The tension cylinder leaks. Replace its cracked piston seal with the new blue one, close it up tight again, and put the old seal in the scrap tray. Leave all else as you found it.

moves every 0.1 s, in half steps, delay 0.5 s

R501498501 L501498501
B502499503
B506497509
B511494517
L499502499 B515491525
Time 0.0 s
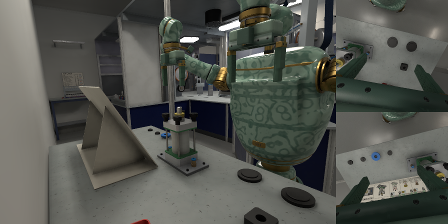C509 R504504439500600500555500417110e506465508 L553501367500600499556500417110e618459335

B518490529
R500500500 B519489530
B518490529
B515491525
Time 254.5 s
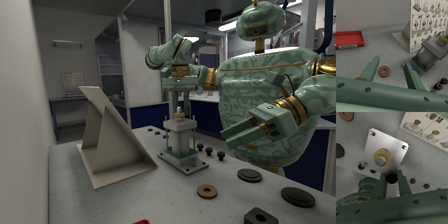C509 R509528403499600499406499535024e485473471 L531532351410543510511500599057e649521324

R500498500499620499500
R500498500499620499500
R500498500499622499500
R500498500499622499500
R500498500499622499500
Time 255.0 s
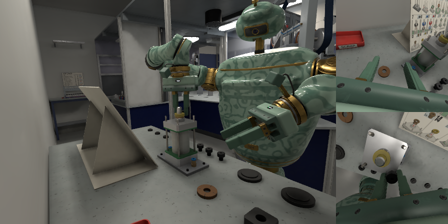C509 R509528403499600499416499555024e484474471 L531532351410543510511500599057e649521324

R500498500499620499500
R500498500499622499500
R501498501497622500500
R501498501497624500500
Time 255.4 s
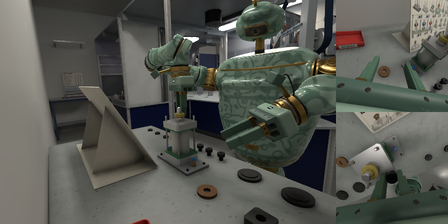C509 R509528403499600500489500599024e483477470 L531532351410543510511500599057e649521324

R501498501499614499500
R501498501499572499500
hold
hold
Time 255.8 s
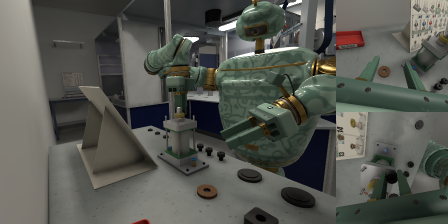C509 R509528403499600500569501573024e483480469 L531532351410543510511500599057e649521324

R501498501500500500500
hold
R501498501500500500510
R501498501500500500509
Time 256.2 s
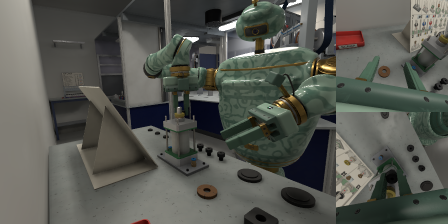C509 R509528403499600499599501516024e482483469 L530532351410543510511500599057e649521324

hold
hold
hold
hold
R500496500
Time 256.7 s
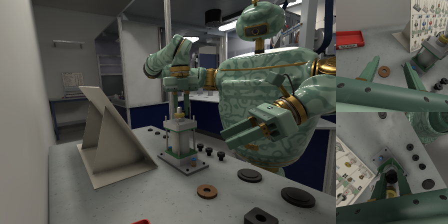C509 R509528403499600499599501515032e482483469 L531532351410543510511500599057e649521324

R500482500
R501464501500498500500
R501454501500482500500
R501452501500462500500
R507458502501434501500
R514466501501408501500
R521478500501394501500
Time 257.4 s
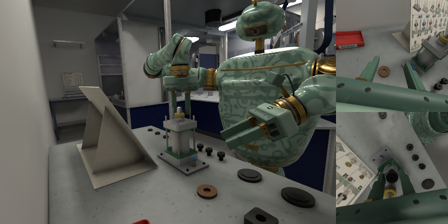C509 R509527403499600499599501515033e482482469 L530533351410543510511500599057e649521324

R528486498500390500500
R537494502500390500500
R542500502500390500500
R544504500499390501500
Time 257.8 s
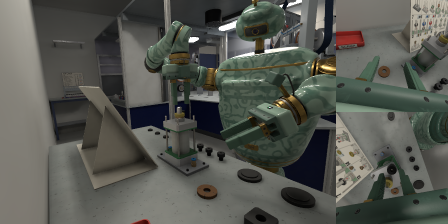C509 R510517403499600499587501549033e485474469 L530532351410543510511500599057e649521324

R545504499500390500500
R541506500501390501500
R538512500501388501504
R533516500500390500500
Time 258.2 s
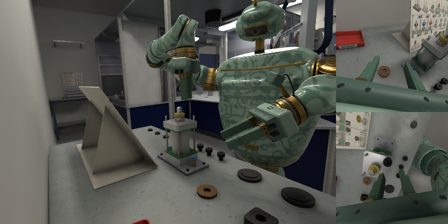C509 R516514403499600499527501596033e487470467 L531533351410543510511500599057e649521324

R528518501500392500500
R523522501500390500500
R520526501500390500500
R517530501500390500500
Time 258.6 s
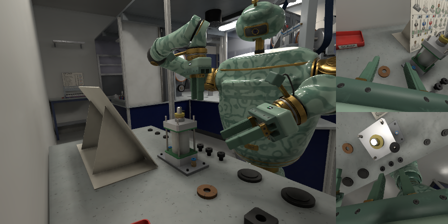C509 R525516403498600500449500586033e489468464 L531532351410543510511500599057e648521324

R513534502500390500500
R508538500500392500500
R503542500500390500500
R501542501500392500500
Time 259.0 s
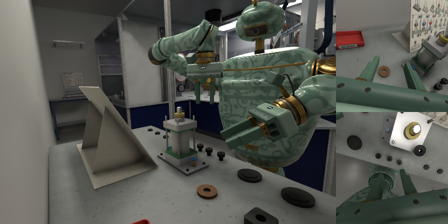C509 R530520403498600499406499534037e490468462 L531532351410543510511500599057e648521324

R501542501500392500500
R500542500500390500500
R500546500501390501500
R500556500499394501500
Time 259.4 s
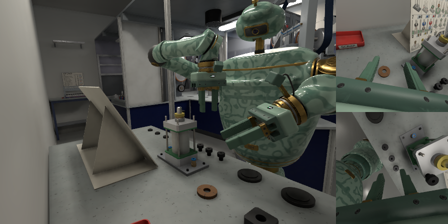C509 R532528403499600499415499448037e489471460 L531532351410543510511500599057e649521324

R501564501499406501500
R501560501500440500500
R501548501500474500500
R501528501
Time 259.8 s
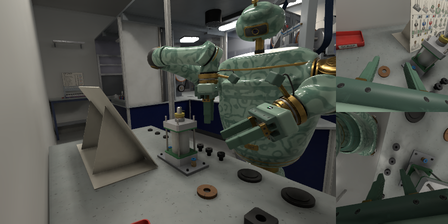C509 R532537403499600500477499403037e489474458 L531532351410543510511500599057e649521324

R501510501
hold
hold
R499520499
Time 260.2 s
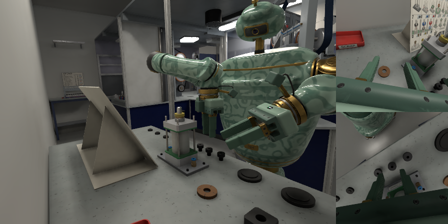C509 R532549403499600499530500405037e488478456 L531532351410543510511500599057e649521324

R499542499
R500552500
R500542500
R500526500
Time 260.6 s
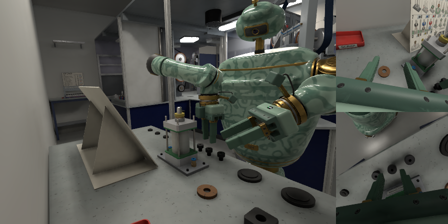C509 R532552403499600499533499406037e488480456 L531532351410543510511500599057e649521324

hold
R501500501
R501498501500500500464
hold
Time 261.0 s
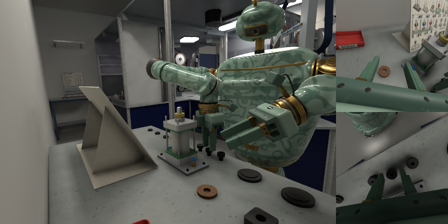C509 R532562402499600499533500406037e487486454 L531533351410543510511500599057e649521324

hold
hold
hold
hold
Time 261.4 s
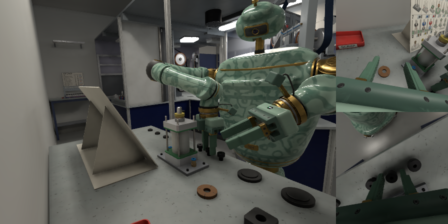C509 R532563402499600499533500406024e487486454 L531532351410543510511500599057e649521324

R501478501
R501454501
R500426500
R499408501500498500500
R497396500500492500500
R499394499501486501500
R497394497501480501500
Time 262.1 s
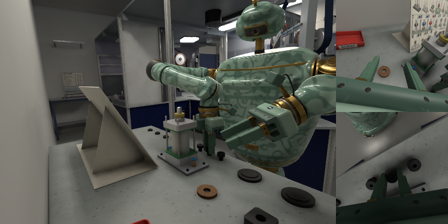C509 R532562402499600499533500406024e487486454 L530533351410543510511500599057e649521324

R492396494501476499500
R474408480501472499500
R455422465500470500500
R438452451500470503500
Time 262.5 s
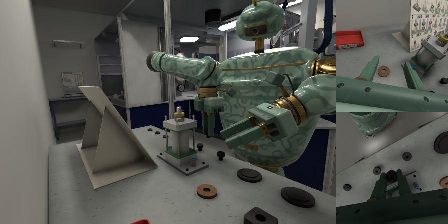C509 R532541402499600499536499407024e489472459 L530532351410543510511500599057e649521324

R426476440500472503500
R419492436500474503500
R422498439499478501500
R438500451499482501500
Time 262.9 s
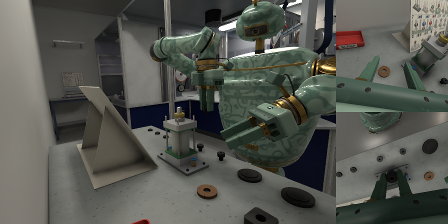C509 R528520399500600499553500415024e493462462 L531532351410543510511500599057e649521324

R456500464499486501500
R478502482
hold
R499500501
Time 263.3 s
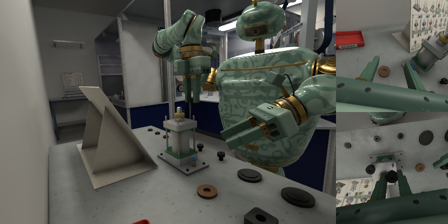C509 R513515387499600500568500427024e496462456 L531533350410543510511500599057e648521324

hold
R500502500
R500514500
R499528501
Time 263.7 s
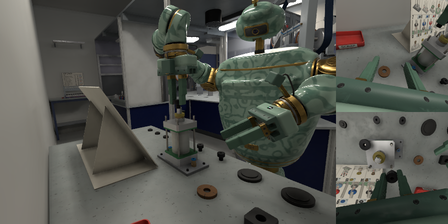C509 R505515381499600499574500433024e497463453 L531533351410543510511500599057e648521324

R497534503
R499534501
R501528501
R501520501
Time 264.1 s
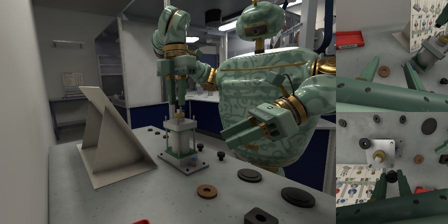C509 R504516381499600499574500432024e497463453 L531532351410543510511500599057e649521324

R501518501
R501516501
hold
hold
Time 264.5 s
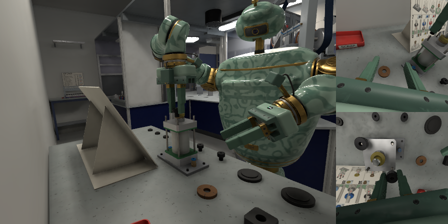C509 R504523381499600499574500432024e495467453 L530533351410543510511500599057e649521324

hold
R500502500500548500500
R500502500500596500500
R500502500500618500500
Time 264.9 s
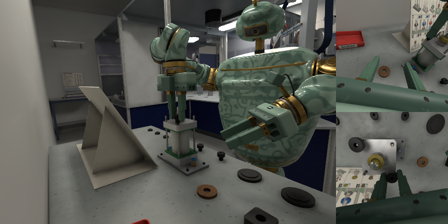C509 R504527381499600499574500433024e494469452 L531532350410543510511500599057e649521324

R499502501499618499500
R499502501497618500500
R499502501497620500500
R499502501499622499500
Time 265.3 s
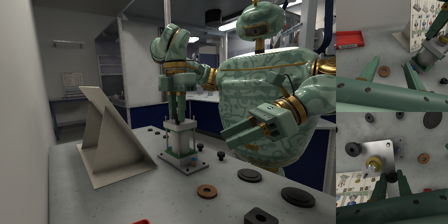C509 R504527381499600499557500418024e494469452 L531532351410543510511500599057e649521324

R500502500499624499500
R500502500497620500500
R499502501497620500500
R499502501497622500500
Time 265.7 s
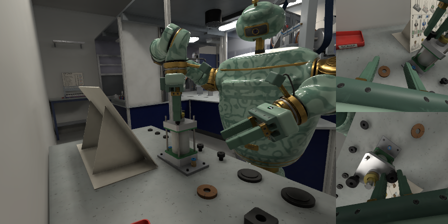C509 R504527381498600500467499406024e493470452 L531532351410543510511500599057e649521324

R499502501499622499500
R499502501499622499500
R500502503499620499500
R500502503499620499500
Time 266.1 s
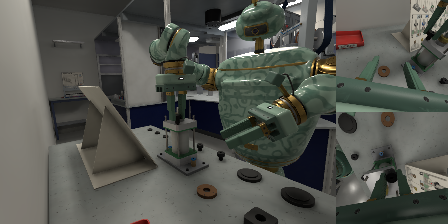C509 R504527381499600500406498465024e493471452 L531532351410543510511500599057e648521324

R500502503499622499500
R501502501499622499500
R500502500499620499500
R500502500499622499500
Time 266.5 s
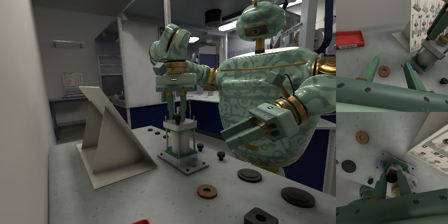C509 R504527381498600499412499548024e492473452 L531532351410543510511500599057e649521324

R500502500497622497500
R499502501496620498500
R499502501497620500500
R500502500499622499500
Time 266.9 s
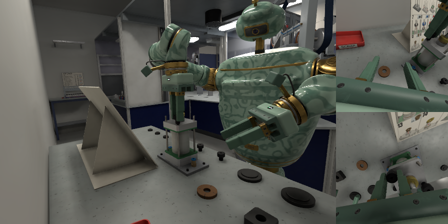C509 R504527381498600500479500598024e491475452 L531532351410543510511500599057e648521324

R500502500499622499500
R500502500497620500500
R500502500497614500500
R499502501497572500500
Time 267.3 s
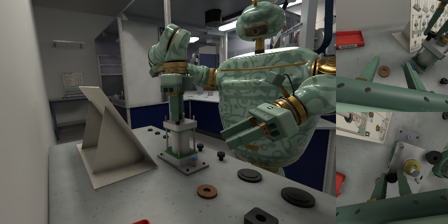C509 R504527381498600500560501580024e491477451 L531532351410543510511500599057e649521324

R499502501499528499510
R499502501499506499507
hold
hold
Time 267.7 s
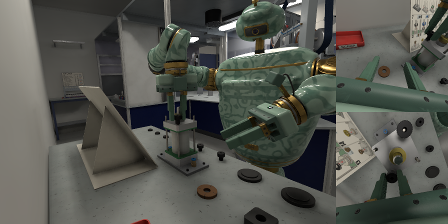C509 R504527381498600500600502507024e490481451 L531532351410543510511500599057e649521324

R503498500500492500500
R503498500501450501500
R501498501500404503500
R501498501500380503500
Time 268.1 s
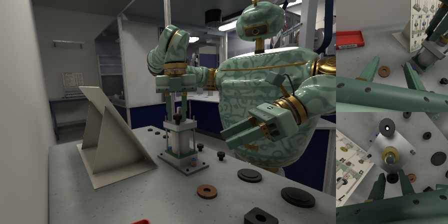C509 R504527381499600499600501494031e489482451 L530533351410543510511500599057e648521324

R501500501501376501500
R500500500501376501500
R500498500501374501500
R500498503501374501500
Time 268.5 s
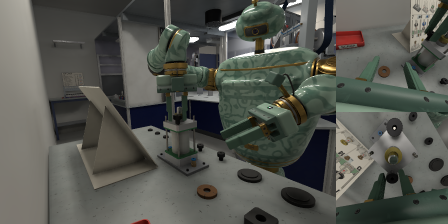C509 R504527381498600499599502517031e490481451 L530532351410543510511500599057e649521324

R501500501501376501500
R500498500500376500500
R500498500501374501500
R501498501501376501500
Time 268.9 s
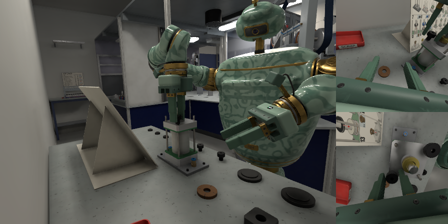C509 R504527381498600499548501588031e491478452 L531533350410543510511500599057e649521324

R501498501501374501500
R501498501500378500500
R500500500500376500500
R500500500501376501500
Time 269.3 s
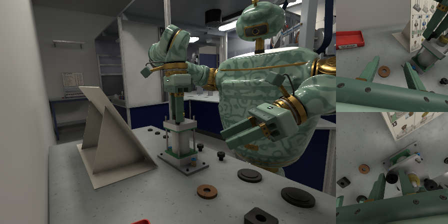C509 R504527381499600499452500588031e492474452 L531532351410543510511500599057e649521324

R500498500501374501500
R501498501500376500500
R501500501500376500500
R501500501501378501500
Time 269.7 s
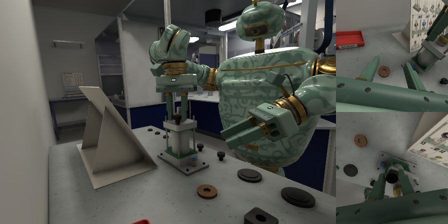C509 R504527381499600499402499517031e492472452 L531532351410543510511500599057e649521324

R501498501501376501500
R500498500501374501500
R500498500500378500500
R501500501501374501500
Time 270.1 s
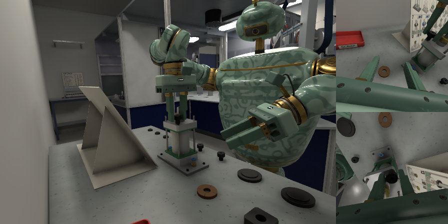C509 R504527381499600499426499433031e493470452 L531532351410543510511500599057e649521324

R501500501501378501500
R501498501501400501500
R500498500500426500469
R500498500500458500500
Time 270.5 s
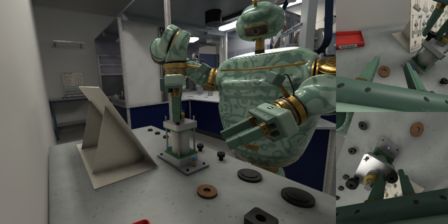C509 R504527381498600499505499400031e494469452 L531532351410543510511500599057e649521324

hold
R500500500500498500500
hold
hold
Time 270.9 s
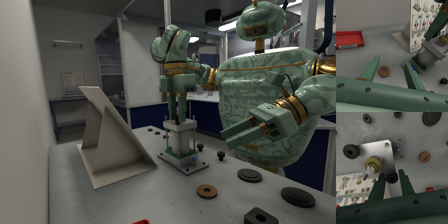C509 R504527381498600499570501429024e494468452 L531532351410543510511500599057e649521324

R499500501500548500500
R499500501499596499500
R500500500499618499500
R500500500499620499500
R500500500499620499500
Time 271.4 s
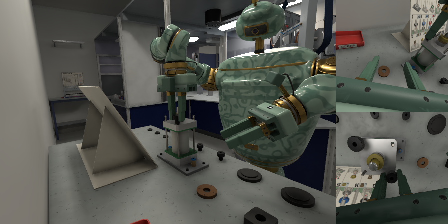C509 R504527381498600499575501434024e494468452 L531532351410543510511500599057e649521324

R500500500499622499500
R500500500496618498500
R500500500496618498500
R500500500497620500500
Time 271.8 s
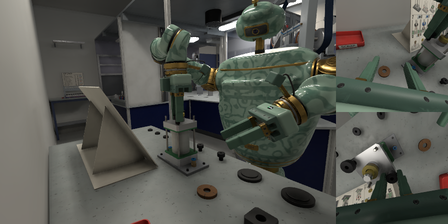C509 R504527381498600500520500402024e494468452 L531532351410543510511500599057e649521324

R500500500497620500500
R500500500497620500500
R500500500497620500500e493514498
R499500501499620499500
